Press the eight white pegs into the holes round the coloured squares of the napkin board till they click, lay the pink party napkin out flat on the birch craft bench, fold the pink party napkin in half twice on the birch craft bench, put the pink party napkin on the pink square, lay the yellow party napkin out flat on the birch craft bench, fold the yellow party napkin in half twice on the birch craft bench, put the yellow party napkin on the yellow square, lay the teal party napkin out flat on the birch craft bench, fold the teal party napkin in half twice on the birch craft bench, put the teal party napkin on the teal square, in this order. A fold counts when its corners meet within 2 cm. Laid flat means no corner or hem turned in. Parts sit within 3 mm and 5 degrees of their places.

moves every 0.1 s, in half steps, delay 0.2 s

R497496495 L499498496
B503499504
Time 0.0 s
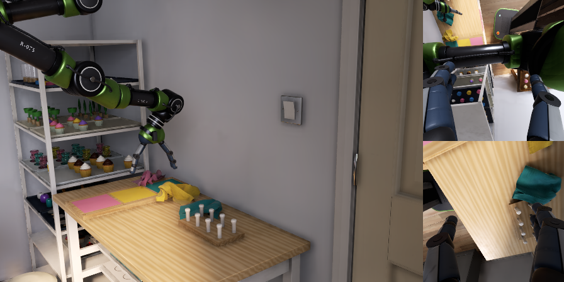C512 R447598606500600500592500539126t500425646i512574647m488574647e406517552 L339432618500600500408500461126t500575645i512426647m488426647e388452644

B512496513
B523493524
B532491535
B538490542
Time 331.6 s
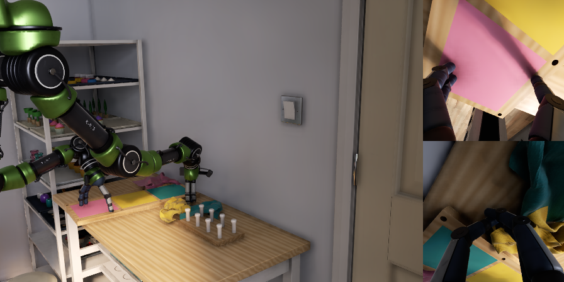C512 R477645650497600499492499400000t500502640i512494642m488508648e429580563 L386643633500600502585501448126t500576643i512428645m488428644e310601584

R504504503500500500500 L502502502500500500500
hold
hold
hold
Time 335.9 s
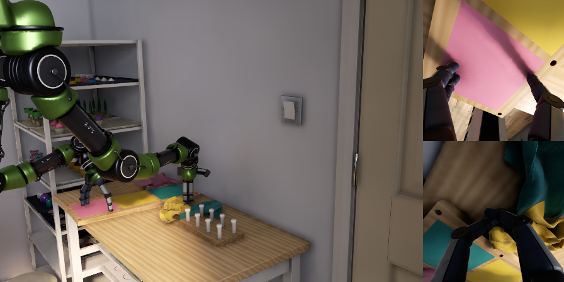C512 R474645648497600499492499400000t500502639i512494642m488508648e426583560 L387642634500600502585501448120t500569645i512433647m488432646e310601584

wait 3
Rt500518488i500487492m500472484
Rt500506496i500499498m500484490
Rt500485504i500519504m500505497
Rt500473506i500531505m500517498
Rt500469506i500528505m500521499
Rt500472505m500519501
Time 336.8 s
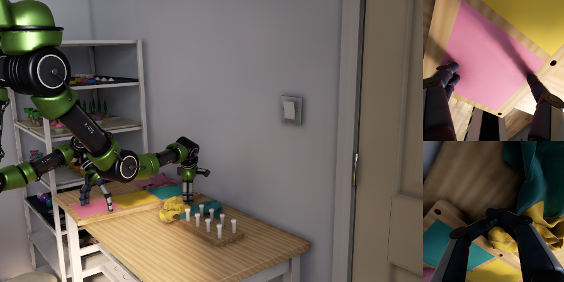C512 R474645648497600499492499400000t500499640i512497641m488508646e426583560 L387642634500600502585501448120t500569646i512433647m488432646e310601584

Rt500488501i500513501m500510500
Rt500497500m500503500
hold
hold
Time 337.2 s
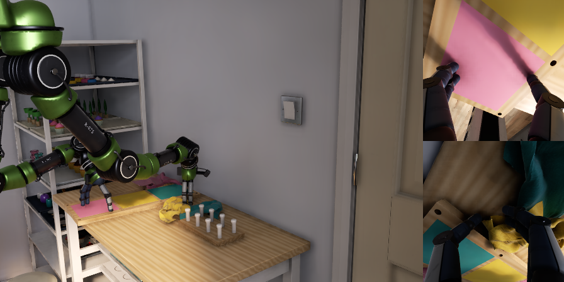C512 R474645648497600499492499400039t500470645i512525646m488528646e426583560 L387642634500600502585501448120t500569646i512433647m488432646e310601584

Ri500501500
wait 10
R500494498
R500490500
R500486500
R498486500
R498484498
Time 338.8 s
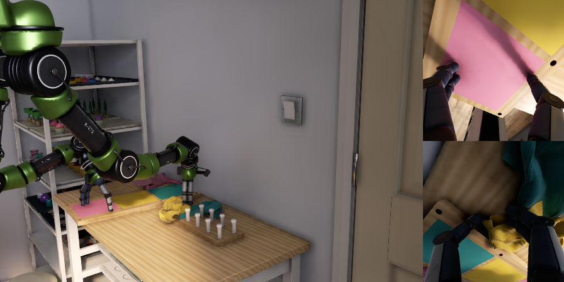C512 R474644648497600499492499400040t500470645i512528646m488528646e426583560 L387642634500600502585501448120t500569646i512433647m488432646e310601584

R498484498
R500484500
R500484500
R500484500
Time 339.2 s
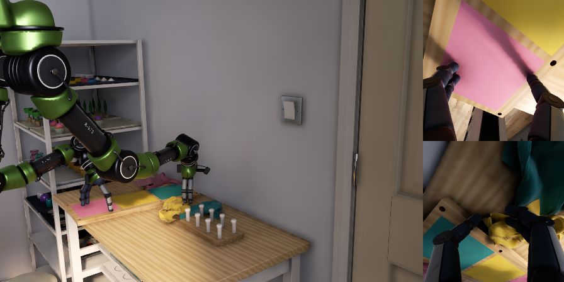C512 R474642648497600499492499400040t500470645i512528646m488528646e426583560 L387642634500600502585501448120t500569646i512433647m488432646e310601584

R498484500
R498484500
R498486500
R498490498
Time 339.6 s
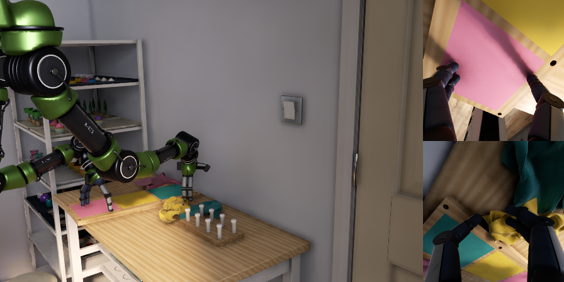C512 R474639648497600499492499400040t500470645i512528646m488528646e426583560 L387642634500600502585501448120t500569646i512433647m488432646e310601584

hold
R498496498
hold
hold
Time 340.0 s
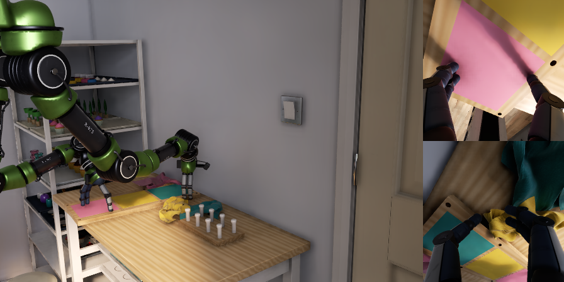C512 R474637648497600499492499400040t500470645i512528646m488528646e426583560 L387642634500600502585501448120t500569646i512433647m488432646e310601584

hold
R498498500500498500500
R495494497500494500500
R491490496500490500500
R489490494500488500500
R489490494500488500500
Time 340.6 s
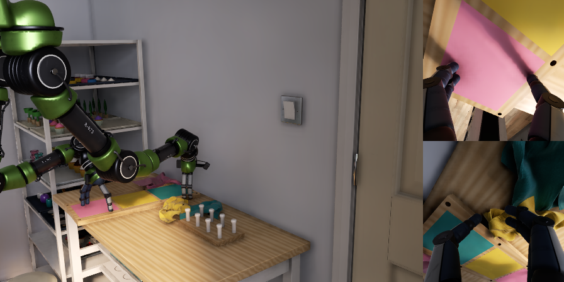C512 R474637648497600499493498400040t500470645i512528646m488528646e426583560 L387642634500600502585501448120t500569646i512433647m488432646e310601584

R491490494500488500500
R491490494502488498500
R491490492502488498500
R489490492500488500500
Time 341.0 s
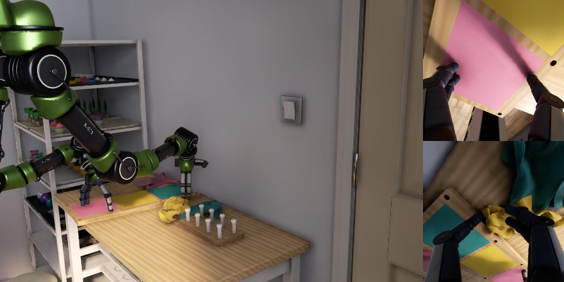C512 R472635647497600499500499400040t500470645i512528646m488528646e426584559 L387642634500600502585501448120t500569646i512433647m488432646e310601584

R491488492500486500500
R489490492500486500500
R491490492500488500500
R489490492500488500500
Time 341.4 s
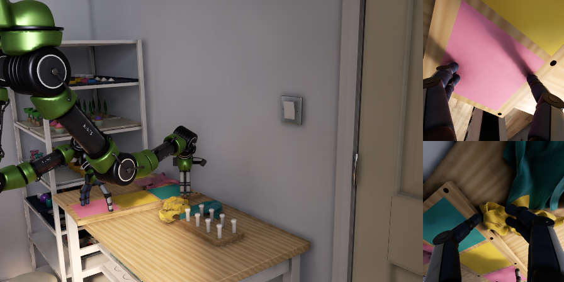C512 R471634646497600499507499400040t500470645i512528646m488528646e425585558 L387642634500600502585501448120t500569646i512433647m488432646e310601584

R491490494500488500500
R489490492500486500500
R491490494500486498500
R489490494500488498500
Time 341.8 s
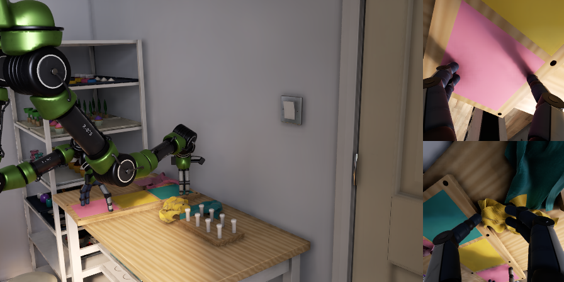C512 R469632645498600499515499401040t500470645i512528646m488528646e425585557 L387642634500600502585501448120t500569646i512433647m488432646e310601584

R489490494500488500500
R489490494502488500500
R491488492502486500500
R491488492500486500500
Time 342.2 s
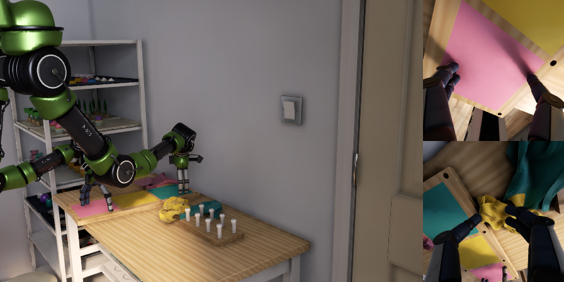C512 R468631644499600499522499402040t500470645i512528646m488528646e424586557 L387642634500600502585501448120t500569646i512433647m488432646e310601584

R491488494500486500500
R489490494500488500500
R489488494500488498500
R489488492500488500500
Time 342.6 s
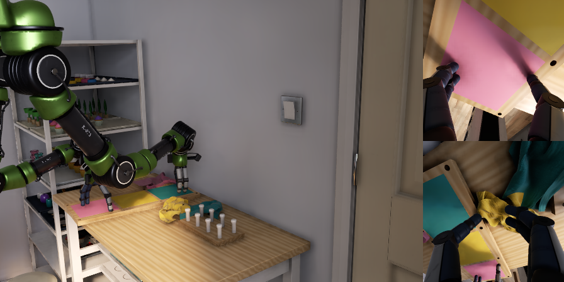C512 R466629643499600499530500405040t500470645i512528646m488528646e424586556 L387642634500600502585501448120t500569646i512433647m488432646e310601584

R489488494500488500500
R489490494500488500500
R489490494500488500500
R489490492500486500500
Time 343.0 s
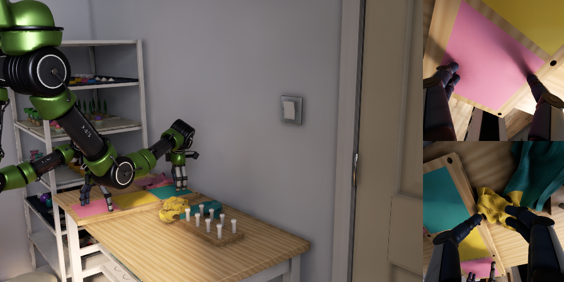C512 R465627642499600500537500407040t500470645i512528646m488528646e424587556 L387642634500600502585501448120t500569646i512433647m488432646e310601584

R489490492500486498500
R489488492500486498500
R491490494502488500500
R493492496
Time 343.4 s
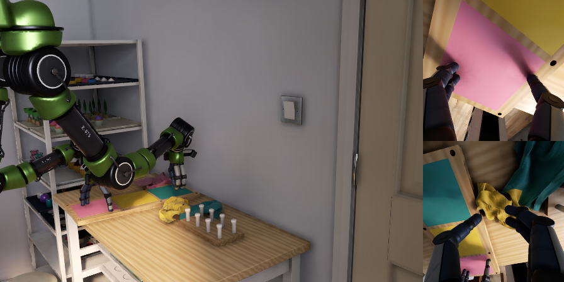C512 R463626641500600500543500410040t500470645i512528646m488528646e423587556 L387642634500600502585501448120t500569646i512433647m488432646e310601584

hold
R498498498
hold
hold
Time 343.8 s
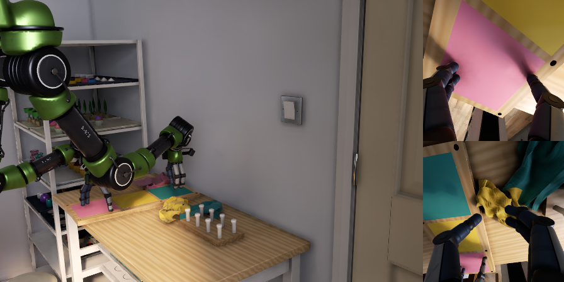C512 R462624640499600501548501412040t500470645i512528646m488528646e423587555 L387642634500600502585501448120t500569646i512433647m488432646e310601584

L500488502500498502500t500495501i500505501m500505501
L501466506498494502500t500483503i500514502m500514503
L505438517498492502500t500468503i500525503m500525503
L509422528498488502500t500460500i500531501m500531502
L498502498500500500500t500466496i500527499m500527499
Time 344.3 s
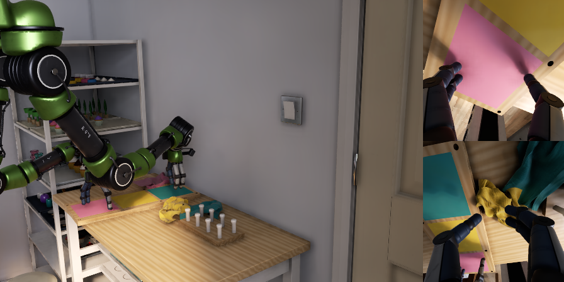C512 R462625640499600500548501412040t500470645i512528646m488528646e423587555 L387639635500600501586501449102t500560648i512441648m488440648e311601584

Lt500473491i500525495m500525495
Lt500484492i500515495
L497508493t500493496i500508497m500508497
Lt500500499i500501499m500501499
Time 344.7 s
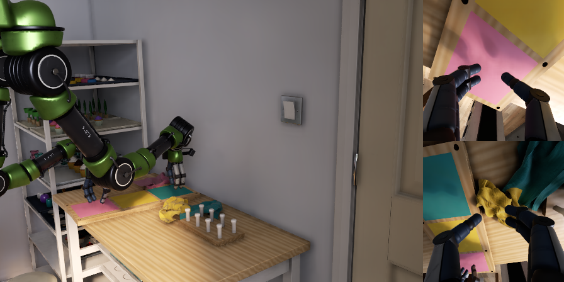C512 R462624640499600500548501412040t500470645i512528646m488528646e423587555 L387638635499600500587501450029t500519643i512473647m488473647e312601585

Lt500530506i500480503m500479503
Lt500521505i500487502m500487502
Lt500524503i500482501m500482501
Lt500519500i500482499m500483499
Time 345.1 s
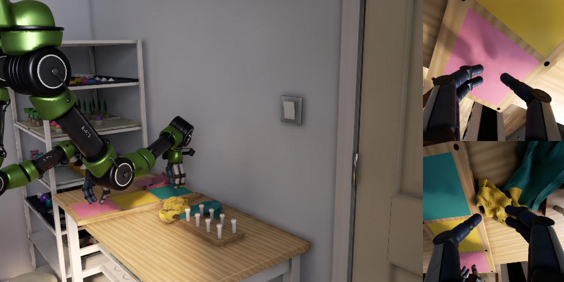C512 R462624640499600500548501412040t500470645i512528646m488528646e423587555 L387638635499600501586501450041t500528644i512469647m488469647e311601585

Lt500517500i500484500m500484500
Lm500489500
Li500495500
hold
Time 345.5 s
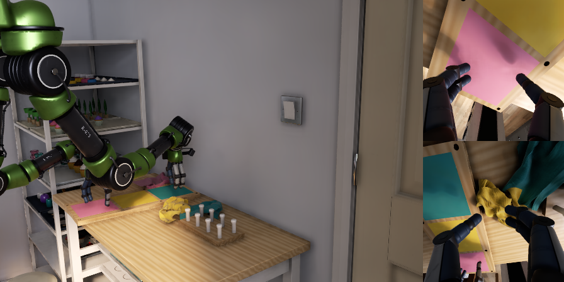C512 R462624640499600500548501412040t500470645i512528646m488528646e423587555 L387638635499600501586501450084t500551646i512450647m488450647e311601585

L503490507500498500500
L511476518500496500500
L520460533500492500500
L530448545500488498500
L538448556500486498500
